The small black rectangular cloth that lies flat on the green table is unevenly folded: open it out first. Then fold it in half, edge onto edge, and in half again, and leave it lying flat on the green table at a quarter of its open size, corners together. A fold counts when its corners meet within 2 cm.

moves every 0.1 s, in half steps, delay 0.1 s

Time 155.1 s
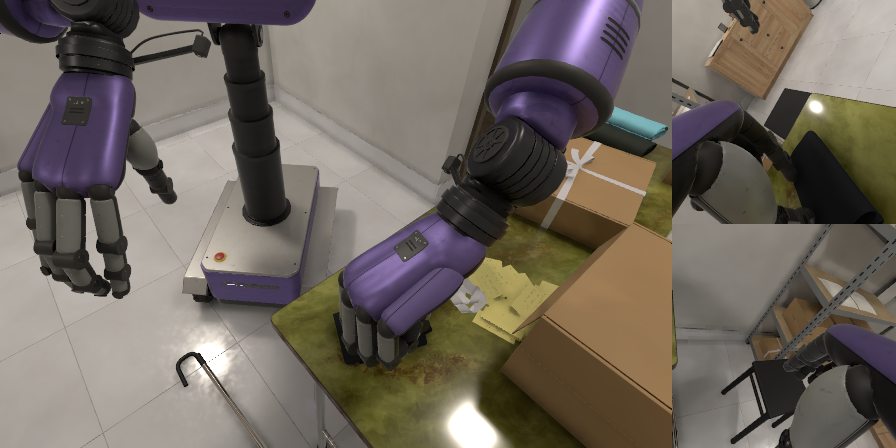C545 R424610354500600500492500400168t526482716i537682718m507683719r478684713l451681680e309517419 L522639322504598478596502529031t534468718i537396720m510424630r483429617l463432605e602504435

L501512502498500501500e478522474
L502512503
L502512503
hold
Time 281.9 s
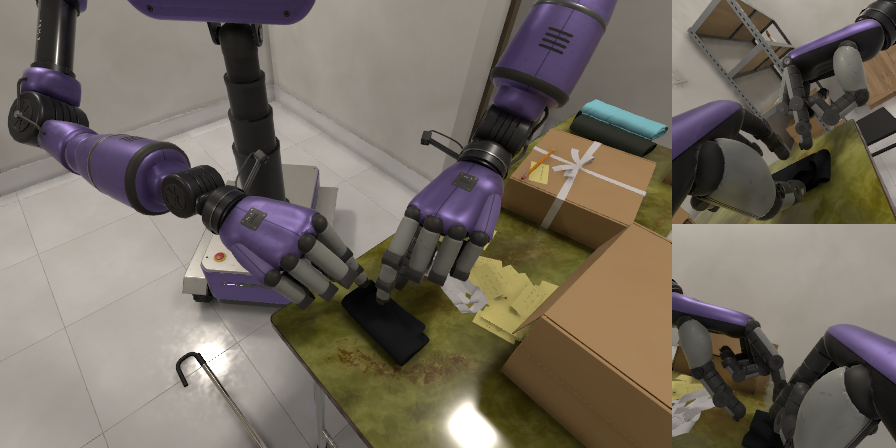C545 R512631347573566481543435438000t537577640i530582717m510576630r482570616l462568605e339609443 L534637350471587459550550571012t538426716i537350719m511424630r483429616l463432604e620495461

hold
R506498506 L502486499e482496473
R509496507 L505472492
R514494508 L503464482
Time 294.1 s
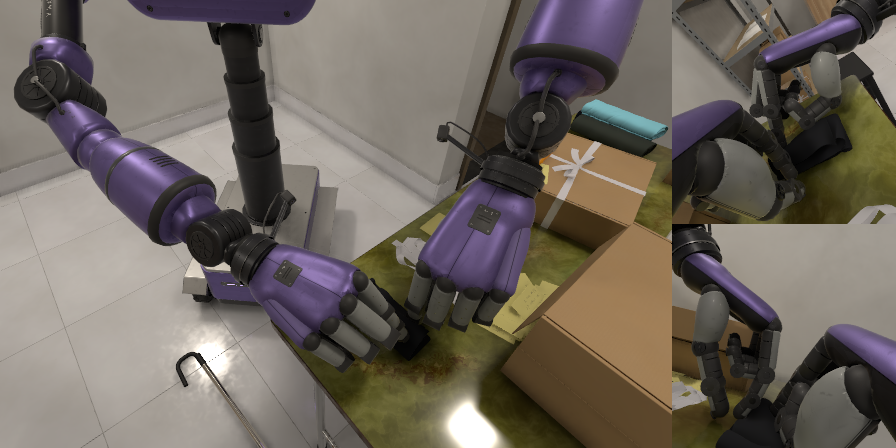C545 R527639326573566481543434438000t537577640i530587719m510576630r482570616l462568605e364588431 L545642340495600493558509581000t538426717i537394719m511424630r483429616l463432604e609486451

R499488505
R495480503i500499500
R490476503i499503501
R488474503i500502501
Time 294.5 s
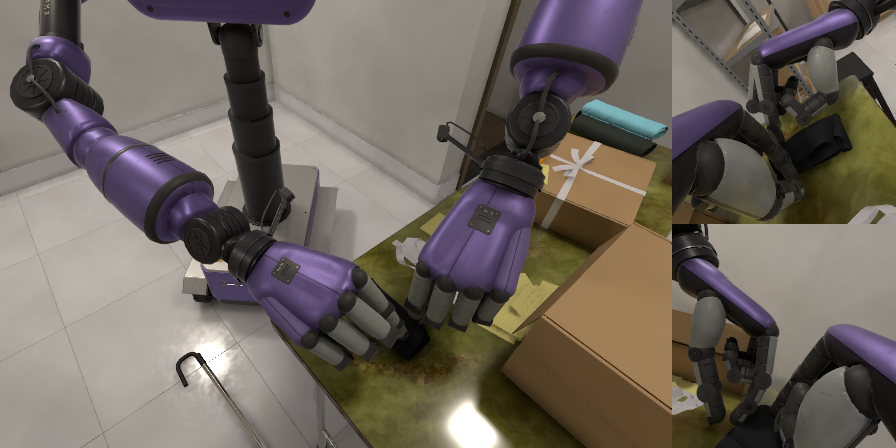C545 R526636326573566481543434438000t537577640i530585718m510576630r482570616l462568605e363587430 L545642340495600493558509581000t538426717i537394719m511424630r483429616l463432604e609486451

R489474504i500498499
R490476506i500497499
R488478507
R490484506
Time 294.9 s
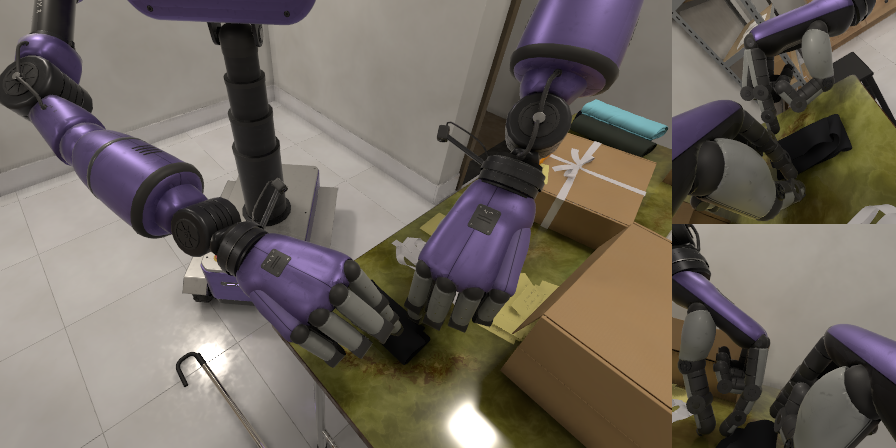C545 R523630325573566481543434438000t537577640i530584718m510576630r482570616l462568605e359586429 L545642340495600493558509581000t538426717i537394719m511424630r483429616l463432604e609486450

R493488509
R499494510
hold
hold
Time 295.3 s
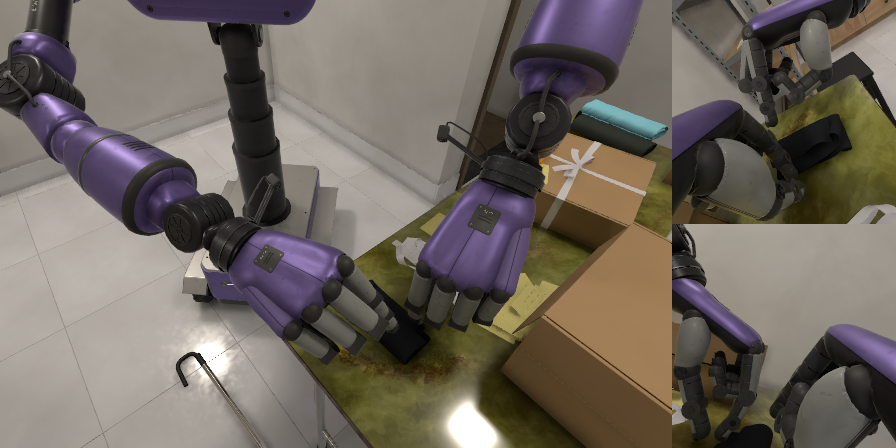C545 R521628324573566481543434438000t537577640i530584718m510576630r482570616l462568605e356585428 L545642340495600493558509581000t538426717i537394719m511424630r483429616l463432604e609486450

hold
R502500508
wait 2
R503500510
hold
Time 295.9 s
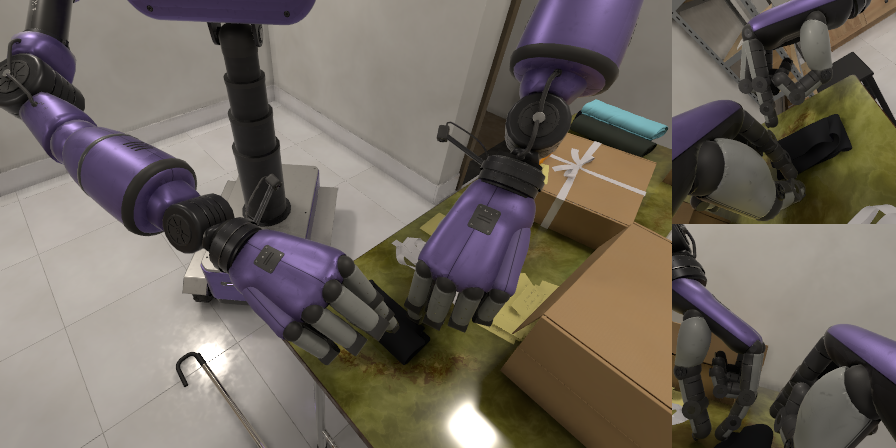C545 R521628324573566481543434438000t537577640i530584718m510576630r482570616l462568605e356584427 L545642340495600493558509581000t538426717i537394719m511424630r483429616l463432604e609486451

hold
hold
R499500519
R499500531
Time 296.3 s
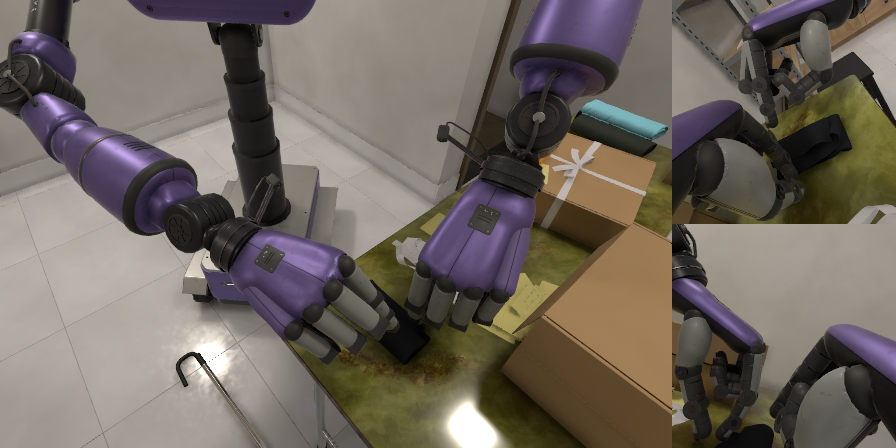C545 R522628325573566481543434438000t537577640i530584718m510576630r482570616l462568605e356584428 L545642340495600493558509581000t538426717i537394719m511424630r483429616l463432604e609486451

R502502543
R502502547
R503502552
R503502552
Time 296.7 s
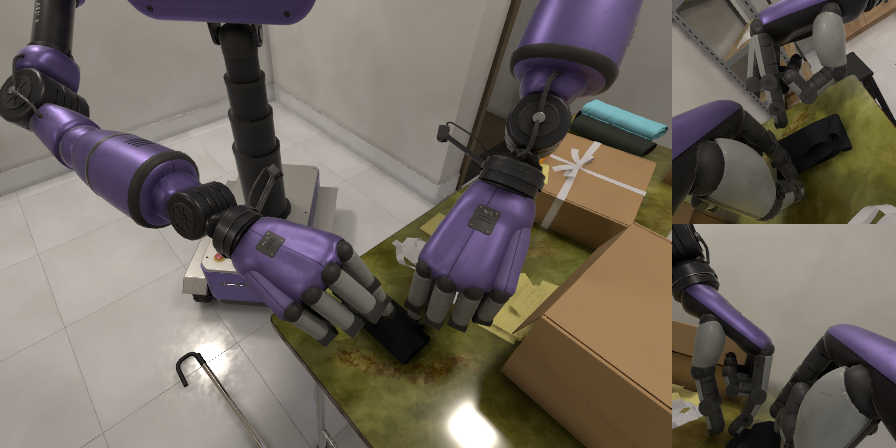C545 R521628332572566481543435438000t537577640i530584718m510576630r482570616l462568605e352593432 L545642340495600493558509581000t538426717i537394719m511424630r483429616l463432604e609486450

R503506552
R504512551
R501518548
R499522545
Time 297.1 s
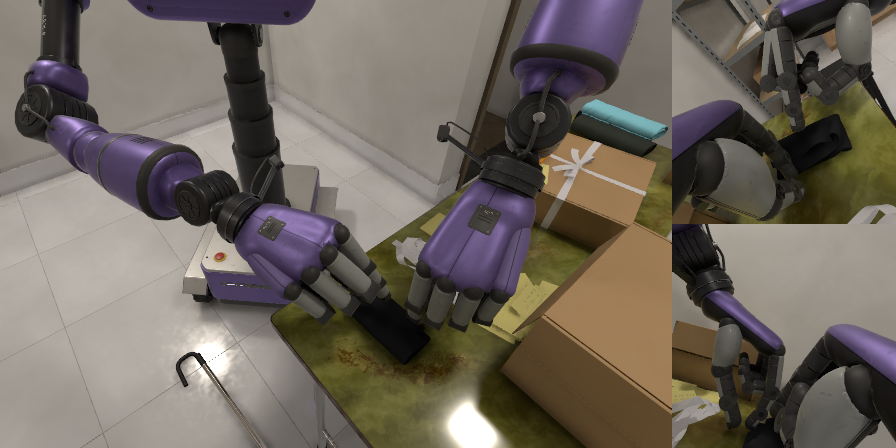C545 R520630341572566480543435438000t537577640i530584718m510576630r482570616l462568605e349604438 L545642340495600493558509581000t538426717i537394719m511424630r483429616l463432604e609486450

R499526538
R499528531
R498522524
R493512520
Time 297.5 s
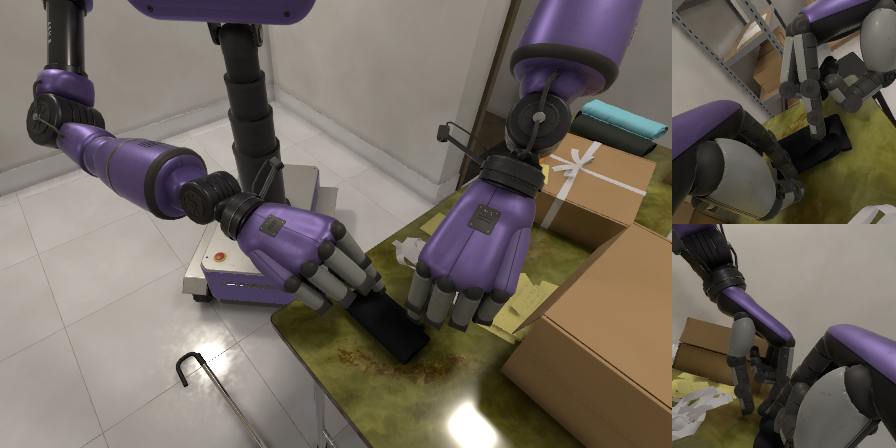C545 R519635347573566481543434438000t537577640i530584718m510576630r482570616l462568605e348611444 L545642340495600493558509581000t538426717i537394719m511424630r483429616l463432604e609486450

R494504517
R494504517
R495506519
R494506517
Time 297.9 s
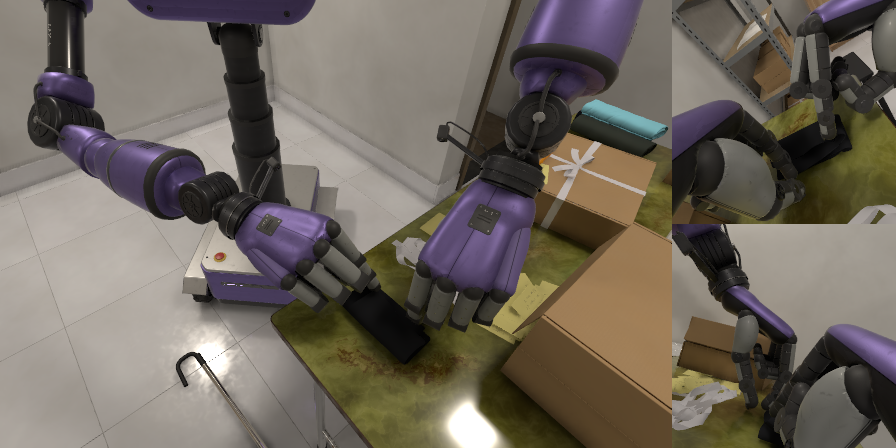C545 R517637350573566481543434438000t537577640i530584718m510576630r482570616l462568605e345614446 L545642340495600493558509581000t538426717i537394719m511424630r483429616l463432604e609486450

R493504516
R492502514
R494502513
R497502511
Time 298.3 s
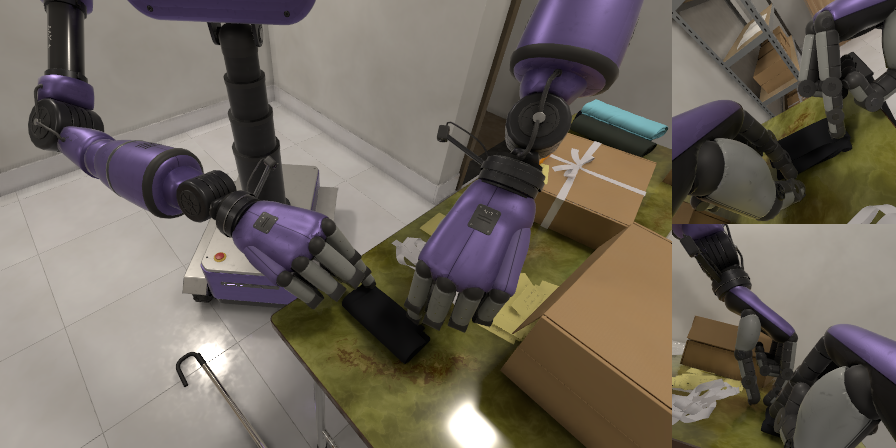C545 R515638352573566481543434438000t537577640i530584718m510576630r482570616l462568605e343616448 L545642340495600493558509581000t538426717i537394719m511424630r483429616l463432604e609486450

hold
R501500506
hold
hold
R501500506
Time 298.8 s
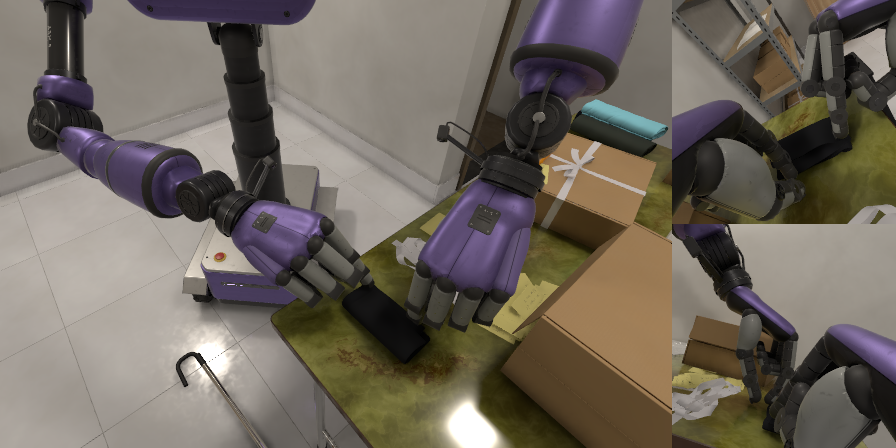C545 R515638353573566481543434438000t537577640i530584718m510576630r482570616l462568605e342616449 L545642340495600493558509581000t538426717i537394719m511424630r483429616l463432604e609486450

R501502509
R498502513
R498502513
R500504512
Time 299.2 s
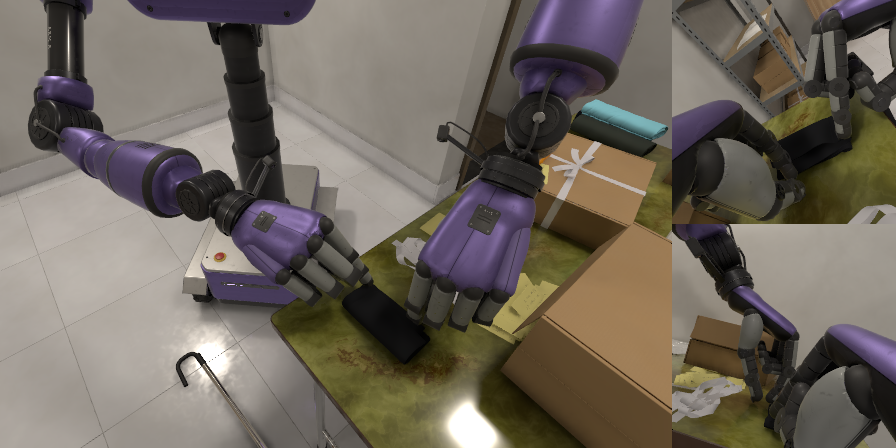C545 R514639354573566481543434438000t537577640i530584718m510576630r482570616l462568605e342617449 L545642340495600493558509581000t538426717i537394719m511424630r483429616l463432604e609486450

R500504512
R502504511
R501502509
hold
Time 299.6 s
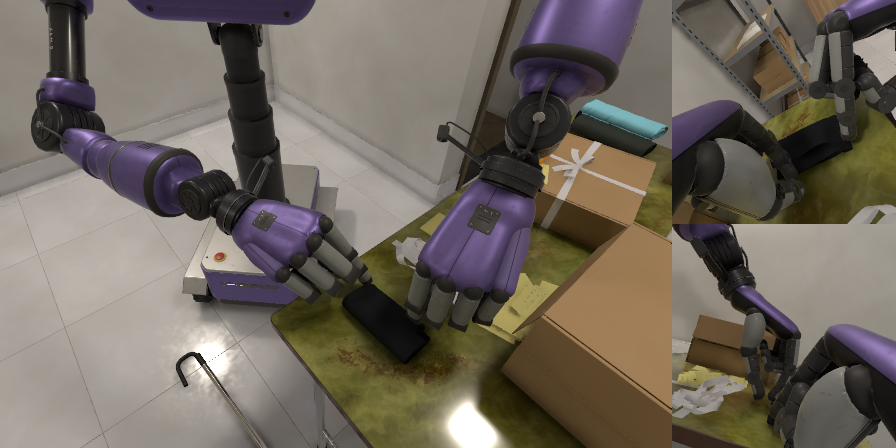C545 R514640355573566481543434438000t537577640i530584718m510576630r482570616l462568605e342619451 L545642340495600493558509581000t538426717i537394719m511424630r483429616l463432604e609486450

hold
hold
R502502503
R502506503
R501510502
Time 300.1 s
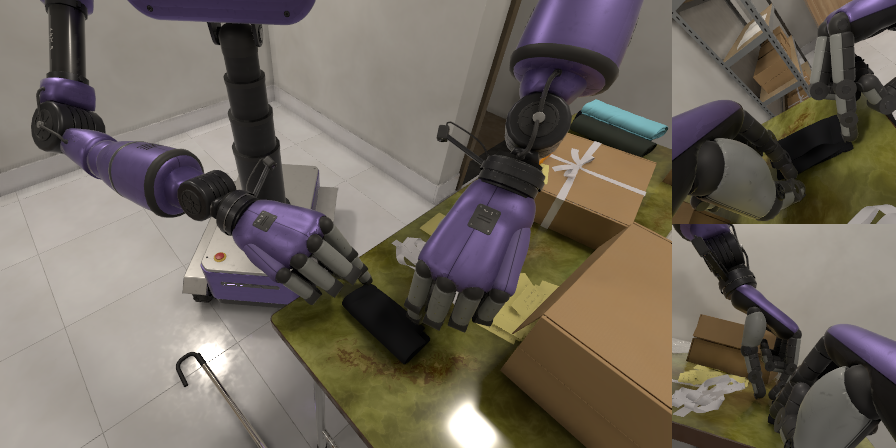C545 R514641355573566481543434438000t537577640i530584718m510576630r482570616l462568605e342619451 L545642340495600493558509581000t538426717i537394719m511424630r483429616l463432604e609486450

R501508502
R502506503
R502504503
Ri500499500
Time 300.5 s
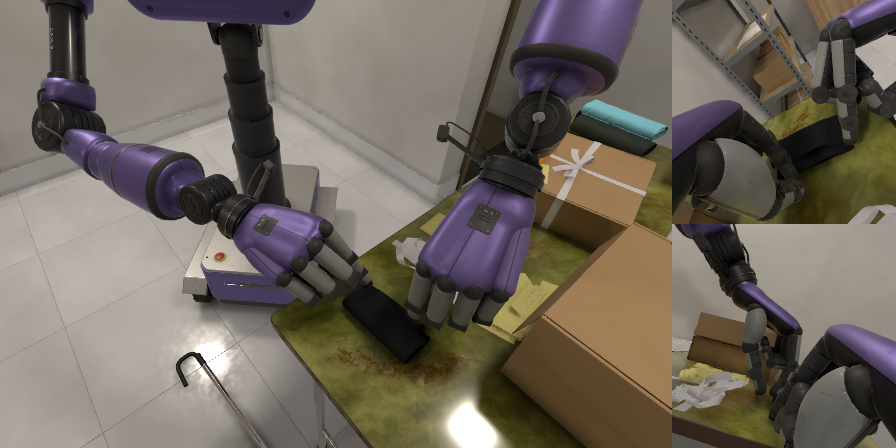C545 R514642355573566481543434438000t537577640i530584718m510576630r482570616l462568605e342619451 L545642340495600493558509581000t538426717i537394719m511424630r483429616l463432604e609486451

hold
hold
R502494503
R500486504
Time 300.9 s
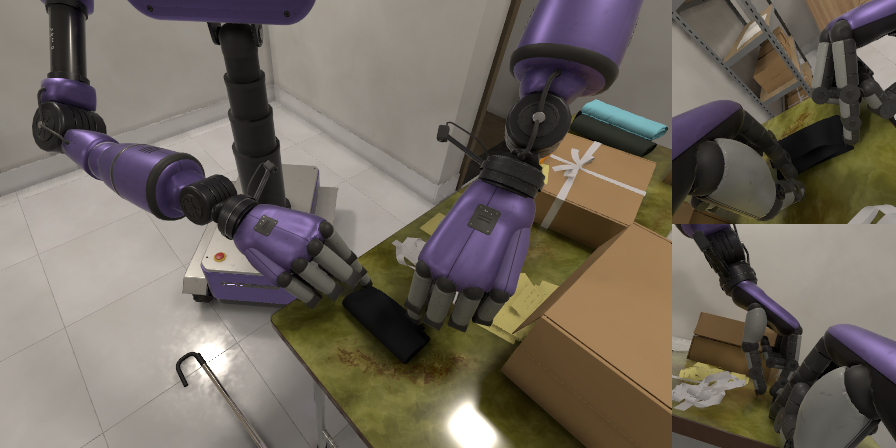C545 R514643355573566481543434438000t537577640i530583718m510576630r482570616l462568605e342619451 L545642340495600493558509581000t538426717i537394719m511424630r483429616l463432604e609486450

R499476503
R498468504
R495466503
R490468499
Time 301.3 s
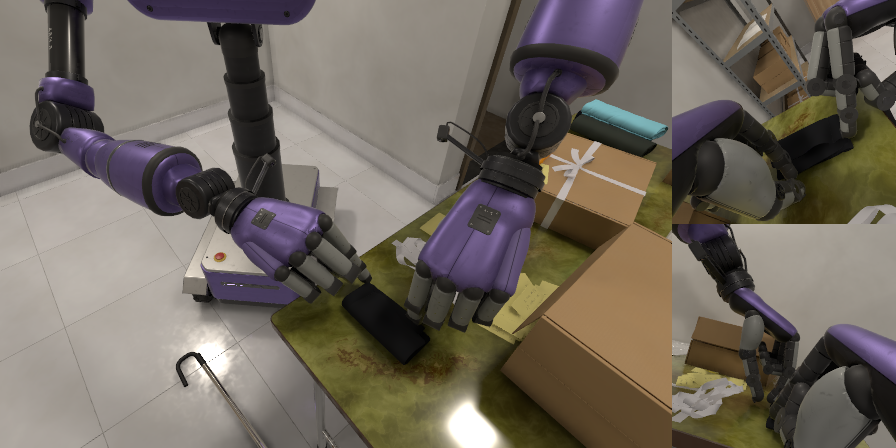C545 R514638355573566481543434438000t537577640i530582717m510576630r482570616l462568605e341618451 L545642340495600493558509581000t538426717i537394719m511424630r483429616l463432604e609486450

R486470496
R482474497
R482476497
R482476497
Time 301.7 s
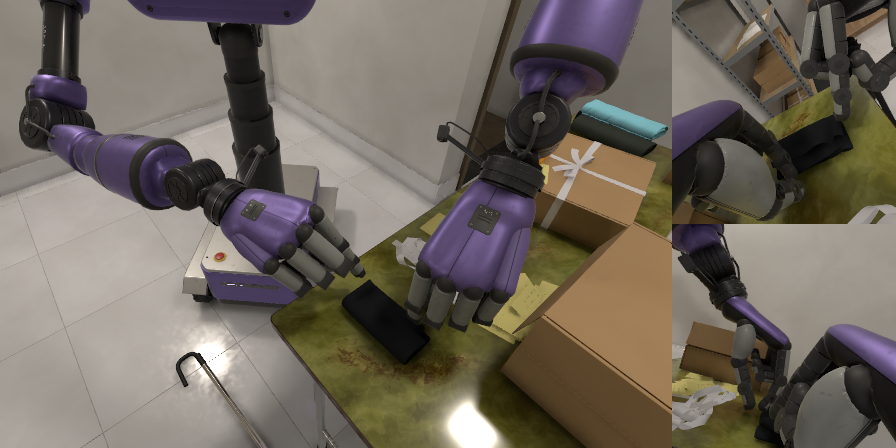C545 R510632353573566481543435438000t537577640i530582717m510576630r482570616l462568605e338616448 L545642340495600493558509581000t538426717i537394719m511424630r483429616l463432604e609486450

R486480496
R490486499
R497492502
hold
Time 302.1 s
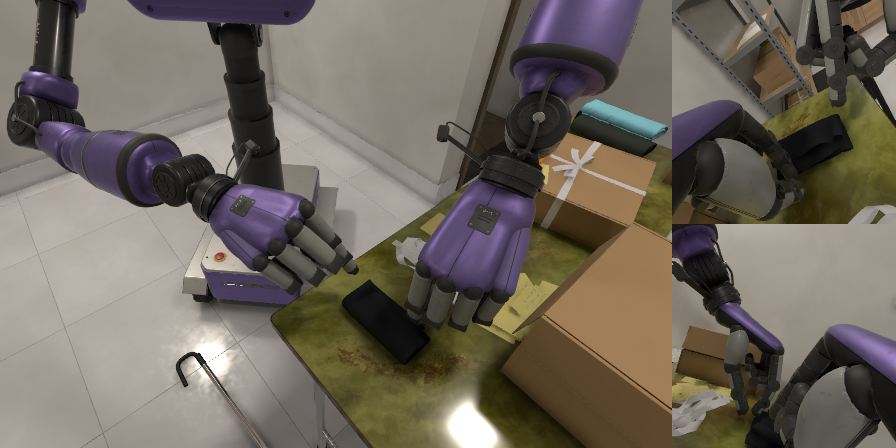C545 R507628352573566481543434438000t537577640i530582717m510576630r482570616l462568605e334613446 L545642340495600493558509581000t538426717i537394719m511424630r483429616l463432604e609486450

hold
R504500491 L504492502
R506500475 L506486506
R510500462 L508486509
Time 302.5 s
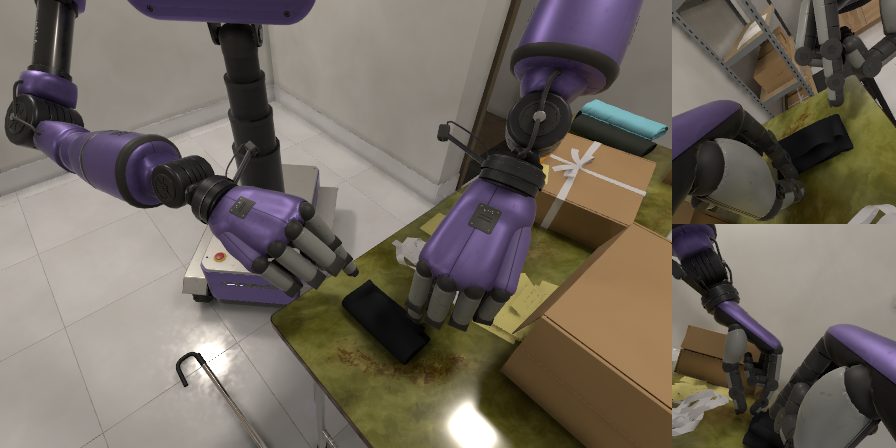C545 R507629350573566481543434438000t537577640i530582717m510576630r482570616l462568605e334612445 L545641340495600493558509581000t538426717i537394719m511424630r483429616l463432604e609486451

R509500455 L512490512
R508500451 L515496514
R507500449 L515500514
R508500451 L511506510
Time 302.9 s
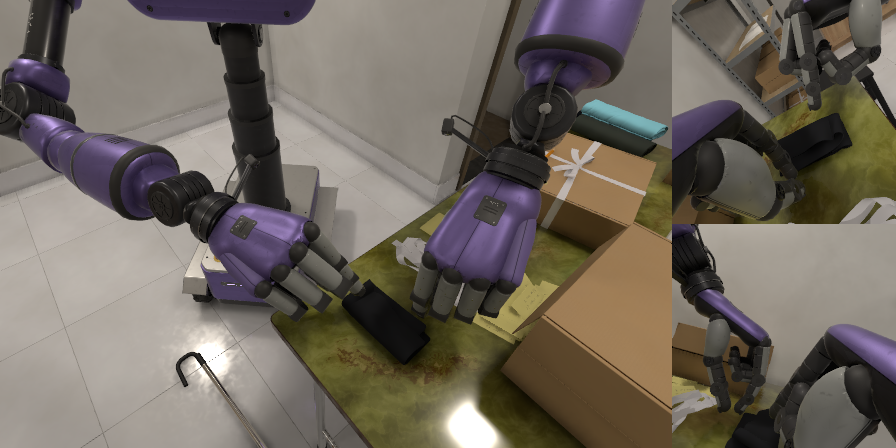C545 R510629340574565482543434438000t537577640i530582717m510576630r482570616l462568605e337603437 L548640343495600492558509581000t538426717i537394719m511424630r483429616l463432604e611485454

R509500453 L506510503
R511506452 L502506499
R515510454 L499500498
R519512457 L496496498
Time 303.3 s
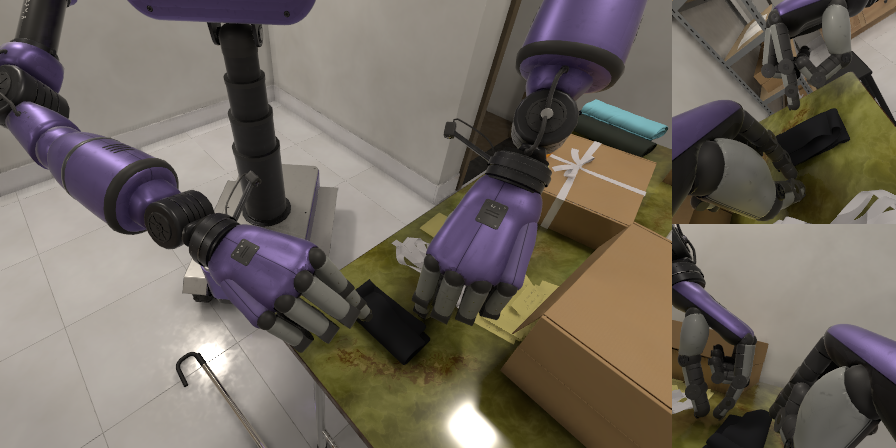C545 R513631329574565483543434438000t537577640i530582717m510576630r482570616l462568605e343590430 L548641343494600493558509581000t538426717i537394719m511424630r483429616l463432604e612486454

R516514460 L494496497
R511522468 L492498495
R506532478 L494498497
R501530490 L495496496
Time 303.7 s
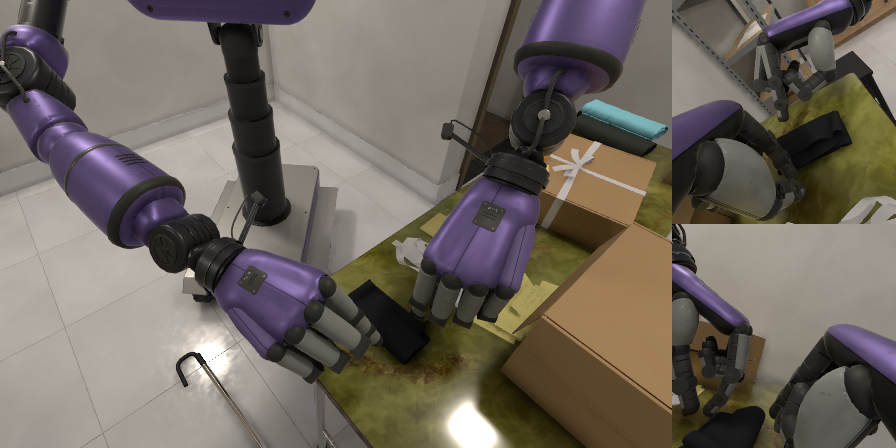C545 R516635321574565483543434438000t537577640i530582717m510576630r482570616l462568605e354580425 L547642341495600493558509581000t538426717i537394719m511424630r483429616l463432604e610486452

R500522500 L495496496
R499510505 L496496498
L497496499
R500500507
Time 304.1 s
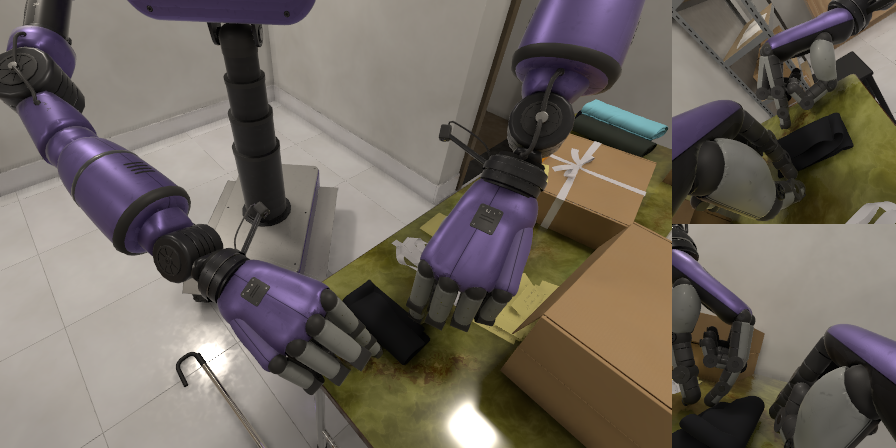C545 R516640319573565482543434438000t537577640i530582717m510576630r482570616l462568605e359581426 L546641340495600493558509581000t538426717i537394719m511424630r483429616l463432604e609486451

hold
hold
hold
hold
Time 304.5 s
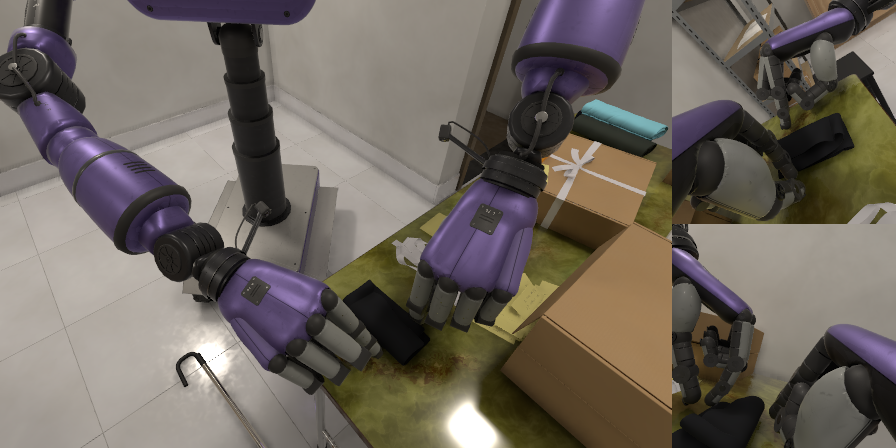C545 R516639319573566481543434438000t537577640i530582717m510576630r482570616l462568605e358581426 L546641340495600493558509581000t538426717i537394719m511424630r483429616l463432604e609486451

hold
R499500505
hold
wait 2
R508500505
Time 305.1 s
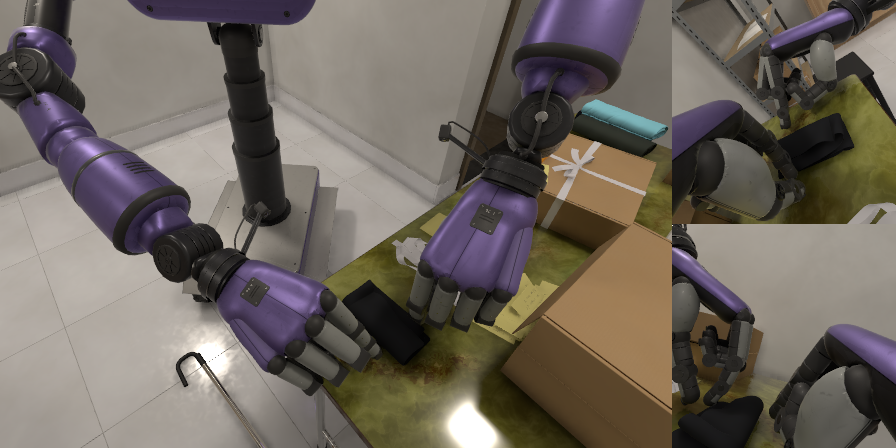C545 R516639319573566481543434438000t537577640i530582717m510576630r482570616l462568605e358581426 L546641340495600493558509581000t538426717i537394719m511424630r483429616l463432604e609486451

R515498503
R521496499 L501498502
R520498502
R516498507
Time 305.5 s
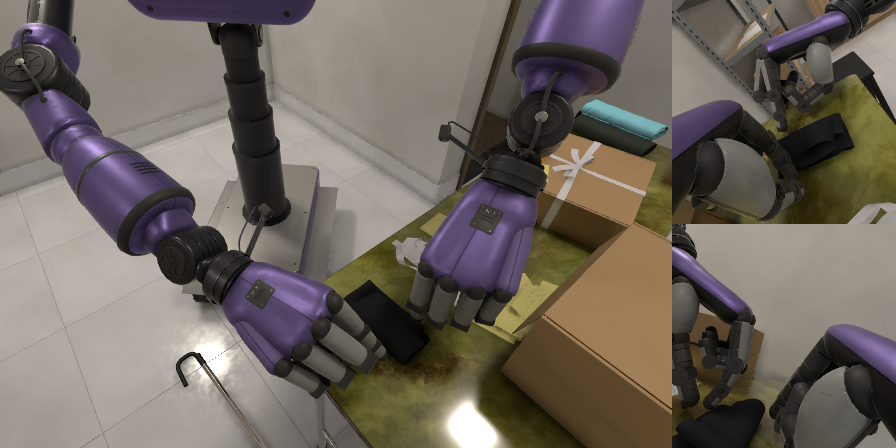C545 R519639318574565482543434438000t537577640i530582717m510576630r482570616l462568605e363579426 L546641340495600493558509581000t538426717i537394719m511424630r483429616l463432604e609486451

R514502515
R513504518
R512506521
R511506519
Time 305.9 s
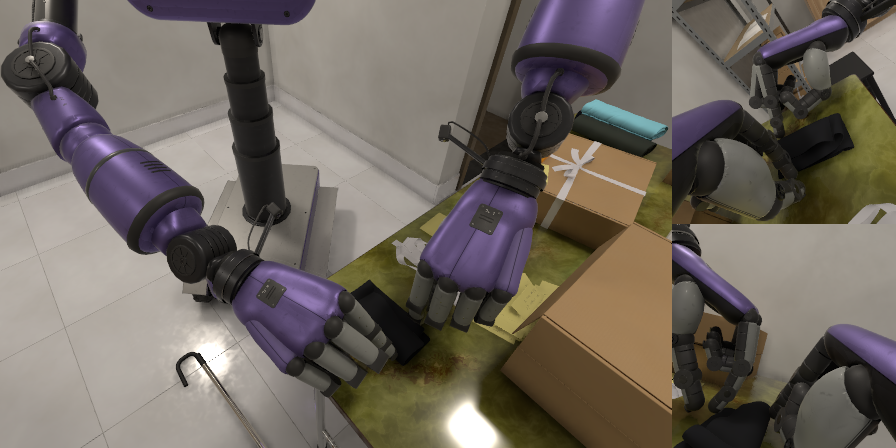C545 R522639319573566482543434438000t537577640i530582717m510576630r482570616l462568605e367579427 L545641340495600493558509581000t538426717i537394719m511424630r483429616l463432604e609486451

R509508520
R508512518
R507514517
R505512513
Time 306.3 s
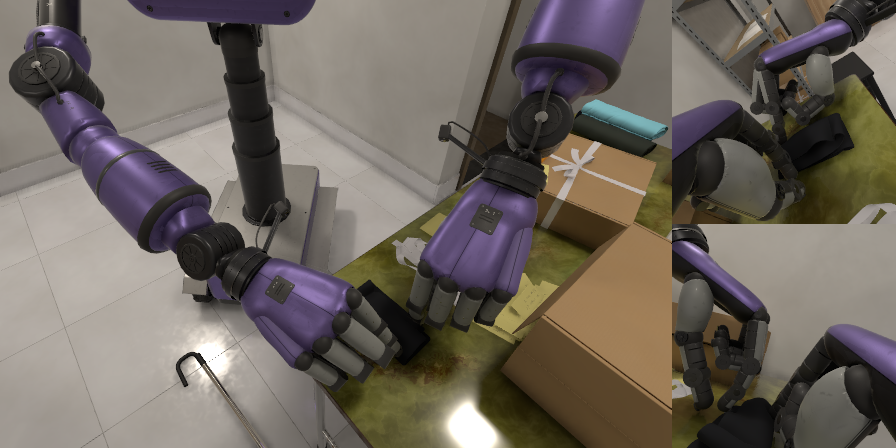C545 R525641321573566482543435438000t537577640i530582717m510576630r482570616l462568605e368581428 L546641340495600493558509581000t538426717i537394719m511424630r483429616l463432604e609486451

R503510512i500502501
R500506512
hold
hold
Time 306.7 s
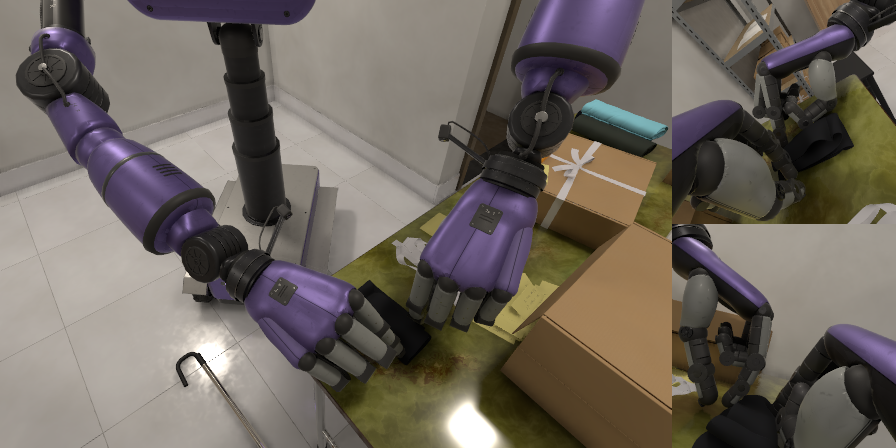C545 R525643321573565481543434438000t537577640i530584718m510576630r482570616l462568605e369583429 L546641340495600493558509581000t538426717i537394719m511424630r483429616l463432604e609486451

L502490503
L505482504
L504476502
Ri499499500 L504476502
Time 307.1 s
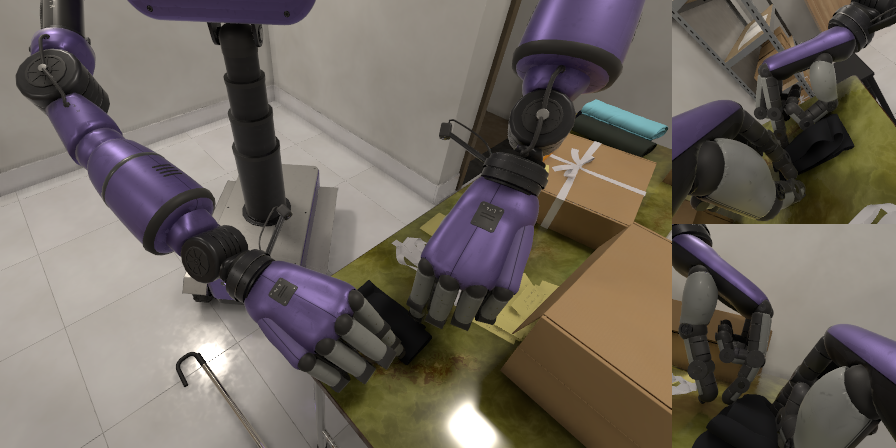C545 R525643321573565481543434438000t537577640i530585718m510576630r482570616l462568605e369583429 L546640340495600493558509581000t538426717i537394719m511424630r483429616l463432604e609485452

L502478499
Ri500498499 L499478494
L494484490
L489492486
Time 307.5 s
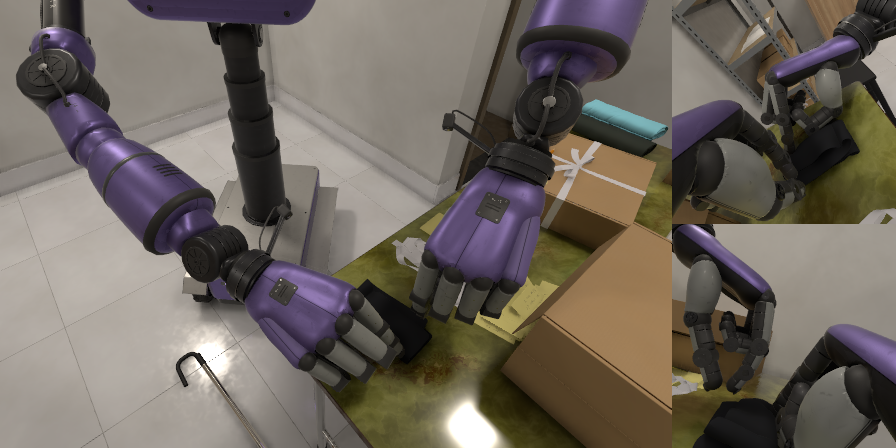C545 R526643321573565481543434438000t537577640i530583718m510576630r482570616l462568605e369582429 L546635339494600492557510581000t538426717i537394719m511424630r483429616l463432604e608481452

Ri499502501 L488498484
Ri499503501 L491500484
L497504490
L501510497
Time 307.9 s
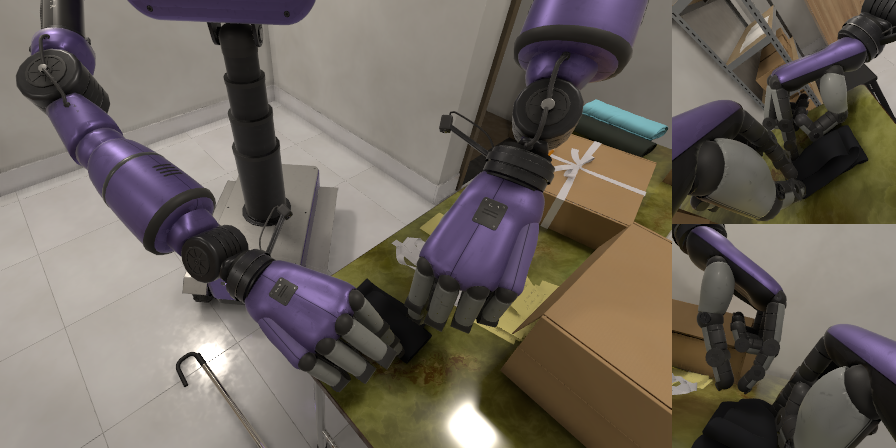C545 R525643321573565481543434438000t537577640i530584718m510576630r482570616l462568605e369583429 L543635336495600494558508581000t538426717i537394719m511424630r483429616l463432604e603480448

L502512503
L504510507
L504506507
L504506507
